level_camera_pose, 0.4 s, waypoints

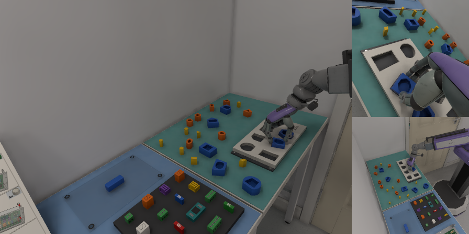R 352 486 691, 12 98 -14, -94 16 30, 35, tips 15 23 122, 23 74 123, 7 72 123, -8 28 64, -17 31 56. Base. Camera 1272, -3 47 88, 100 6 0
R588621423512598486406516530035t500500500i500500500m500500500r500500500l500500500 B500500500

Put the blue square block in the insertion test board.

R582615428511599488405514527061t500486500i500513501m500513500r499501506l500500508
